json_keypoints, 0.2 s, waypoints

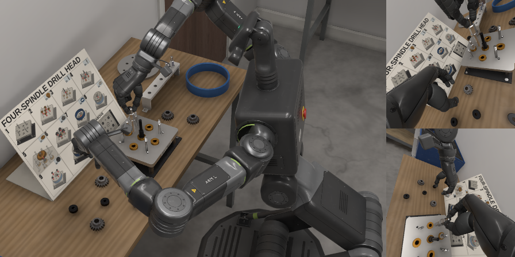R 451 113 226, 0 0 -100, 72 69 0, 0, tips 15 35 124, 16 55 126, 7 45 62, -10 43 56, -22 42 51. L 518 261 142, 0 0 -100, -57 82 0, 34, tips 15 -22 124, 24 -71 125, 6 -71 125, -10 -40 66, -21 -39 60. Camera -45 1357 1391, 17 -71 -68, -97 -23 0
{"right": {"points": [451.2, 113.0, 346.2, 443.8, 105.7, 226.2, 458.3, 119.6, 226.2], "thumb": [15.3, 35.3, 124.1], "index": [16.1, 54.9, 125.7], "middle": [6.5, 45.3, 62.3], "ring": [-9.8, 42.8, 56.0], "little": [-21.7, 41.6, 50.6]}, "left": {"points": [518.7, 261.4, 261.7, 502.7, 283.2, 141.7, 533.6, 238.8, 141.7], "thumb": [14.9, -22.2, 124.3], "index": [23.7, -71.3, 125.2], "middle": [6.5, -71.2, 125.5], "ring": [-9.8, -40.4, 65.7], "little": [-21.4, -39.2, 59.6]}}

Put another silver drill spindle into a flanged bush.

{"right": {"points": [452.1, 117.1, 311.5, 444.9, 110.1, 191.5, 459.7, 124.3, 191.6], "thumb": [16.9, 47.1, 120.2], "index": [18.0, 42.8, 121.1], "middle": [6.5, 45.4, 62.2], "ring": [-9.9, 42.6, 55.9], "little": [-21.3, 41.6, 50.5]}, "left": {"points": [518.9, 260.4, 262.0, 502.9, 282.5, 142.0, 533.9, 237.9, 142.0], "thumb": [14.7, -22.2, 124.4], "index": [24.2, -71.5, 125.6], "middle": [6.4, -71.6, 125.5], "ring": [-9.9, -40.6, 65.4], "little": [-21.3, -39.4, 59.4]}}
